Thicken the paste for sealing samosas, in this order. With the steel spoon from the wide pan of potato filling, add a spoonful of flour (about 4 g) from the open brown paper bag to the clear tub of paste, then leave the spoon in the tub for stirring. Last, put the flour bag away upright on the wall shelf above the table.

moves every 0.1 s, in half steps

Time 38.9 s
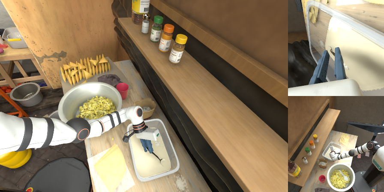C549 R528677308538571440433566535022e456616304

R474524514511500518500
R475524512509500517500
R475522512509500517500
R475516512508500515500
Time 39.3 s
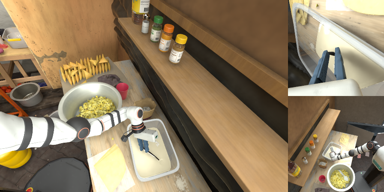C549 R522683311527580446424552540022e455616304

R478508512506500511500
R479500511
R481488509500502503500
R485474508
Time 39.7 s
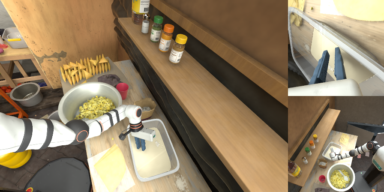C549 R518683313522583448422547541022e454618302

R488458508501500501500
R487446505
R487446502
R490452502
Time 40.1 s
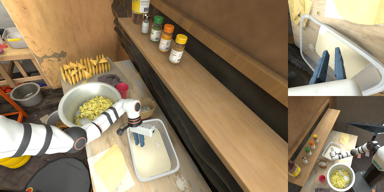C549 R515673314522583449421546541022e454620296

R492464503
R494478500
R497490500
hold
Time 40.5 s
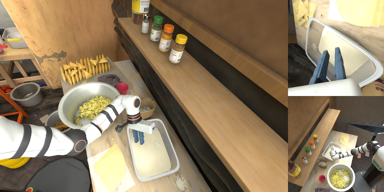C549 R514666315522583449421546541022e455620295

hold
hold
R507498507500490500500
R521496516503474500508
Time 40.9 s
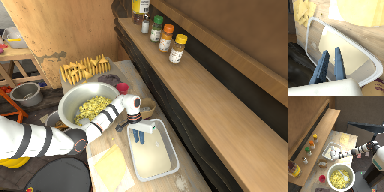C549 R515666315523583450420546539022e455620295

R537496531506452503500
R552498544506432503500
R556496557503414500500
R554498565497400497500
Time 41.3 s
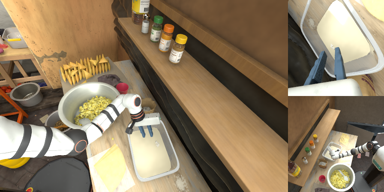C549 R525665325541585468410543498030e455620294

R547498570490396493500
R539498570485396487500
R529496569481396482500
R520492570478398477500
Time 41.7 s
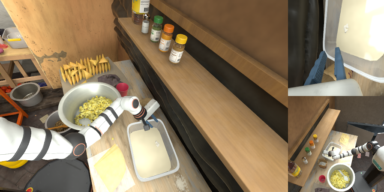C549 R534664340561579499443543430030e454622291

R512488570475400471500
R506482568473406464500
R503476562476416461500
R498476552479430464500
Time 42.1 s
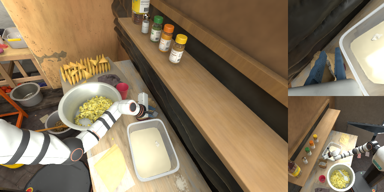C549 R536660354569566530513530405030e453623288

R495480538485450472500
R495488523491470481500
R498494511497486489500
R497500503500496497500
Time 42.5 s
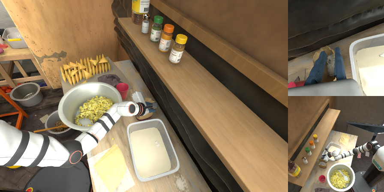C549 R536657360570558543540518410030e453624286

hold
hold
R500506503
R500512506
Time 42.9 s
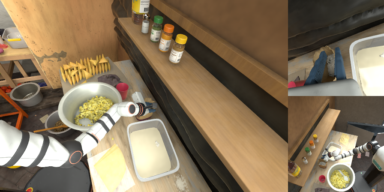C549 R536657360569558543541518410030e453624286

R502520507
R503530508
R506538511501502499500
R505540513501502499470
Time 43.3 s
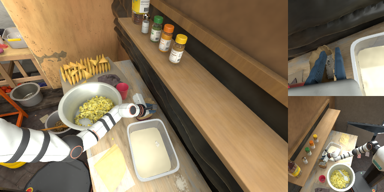C549 R537663362570558543540518410030e452623291

R499536513500498500500
R494530513
R492520512
R492512512
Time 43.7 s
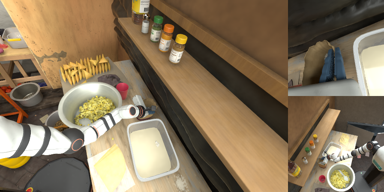C549 R537669364570557543541518410007e451622297

R493512510
R495512509
hold
hold
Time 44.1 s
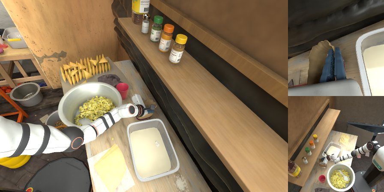C549 R536669366570557543541518410006e450622298

hold
hold
hold
hold
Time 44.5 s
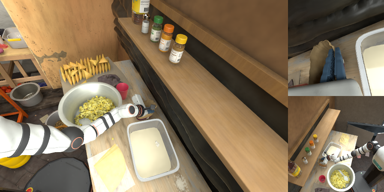C549 R536669366570557543541518410005e450622298

hold
R497508503
R497502503
R496490502
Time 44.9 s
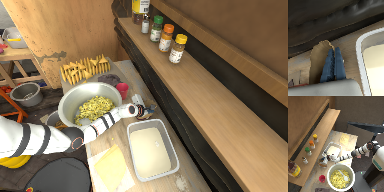C549 R536669366570557543541518410005e450622298

R494476500
R493466499
R491468498
R493476499500500500500
